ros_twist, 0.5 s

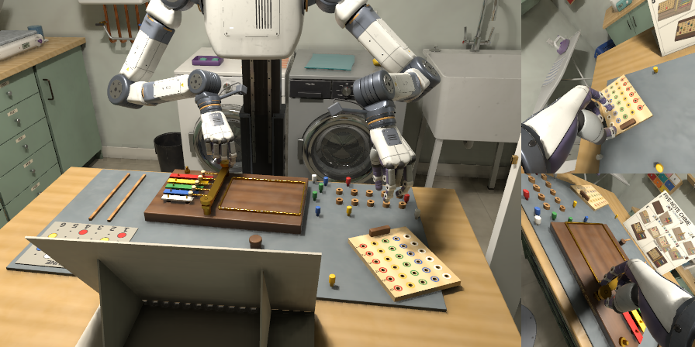R 346 -54 934, 1 0 -100, 88 48 0, 6, tips 2 33 124, 26 64 126, 6 45 69, -10 42 61, -22 41 56. L 561 342 988, -1 0 -100, -91 -41 1, 12, tips 11 -26 124, 21 -72 125, 6 -34 78, -12 -67 121, -18 -33 68. Base. Camera 1418 181 1490, -87 -11 -48, -12 99 -2

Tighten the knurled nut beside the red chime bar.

right_twist: {linear: {x: 0.000, y: 0.000, z: 0.000}, angular: {x: 0.00, y: 0.00, z: 0.00}}
right_gripper: {position: 0.000}
right_thumb: {thumb_x: 0.012, thumb_y: -0.012, thumb_z: 0.000}
right_index: {index_x: -0.013, index_y: 0.012, index_z: 0.002}
right_middle: {middle_x: 0.000, middle_y: 0.000, middle_z: 0.000}
right_ring: {ring_x: 0.000, ring_y: 0.000, ring_z: 0.000}
right_little: {little_x: 0.000, little_y: 0.000, little_z: 0.000}
left_twist: {linear: {x: 0.000, y: 0.000, z: 0.000}, angular: {x: 0.00, y: 0.00, z: 0.00}}
left_gripper: {position: 0.012}
left_thumb: {thumb_x: 0.000, thumb_y: 0.000, thumb_z: 0.000}
left_index: {index_x: 0.000, index_y: 0.000, index_z: 0.000}
left_middle: {middle_x: 0.000, middle_y: 0.000, middle_z: 0.000}
left_ring: {ring_x: 0.000, ring_y: 0.000, ring_z: 0.000}
left_little: {little_x: 0.000, little_y: 0.000, little_z: 0.000}
cmd_vel: {linear: {x: 0.000, y: 0.000}, angular: {z: 0.000}}
